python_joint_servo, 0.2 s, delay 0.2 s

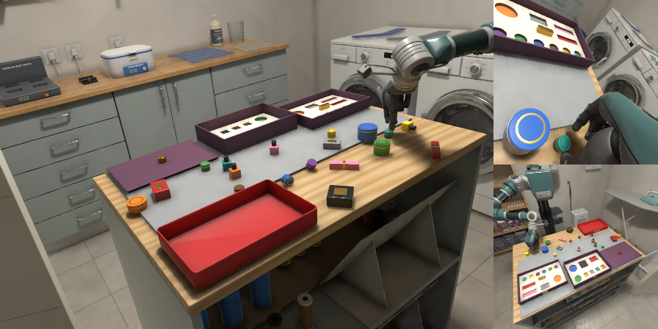R joints 67 46 -87 116 -146 96 -74, 512 -162 47, 0 -1 -100, 80 -60 1, 20, tips 15 23 124, 15 71 125, 6 44 74, -10 40 66, -22 39 59. Torso joints 727. Base. Camera -143 637 449, 79 -42 -45, -51 -85 -10
arm.servo_j([1.163, 0.811, -1.517, 2.017, -2.556, 1.677, -1.286])
arm.gripper.move(0.020)
arm.move_thumb(0.015, 0.023, 0.124)
arm.move_index(0.015, 0.071, 0.125)
arm.move_middle(0.006, 0.044, 0.074)
arm.move_ring(-0.010, 0.040, 0.066)
arm.move_little(-0.022, 0.039, 0.059)
torso.move(0.727)
base.move(0.000, 0.000, 0.000)

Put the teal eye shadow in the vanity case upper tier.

arm.servo_j([1.155, 0.809, -1.523, 2.009, -2.568, 1.665, -1.283])
arm.gripper.move(0.019)
arm.move_index(0.015, 0.071, 0.126)
arm.move_little(-0.021, 0.039, 0.060)
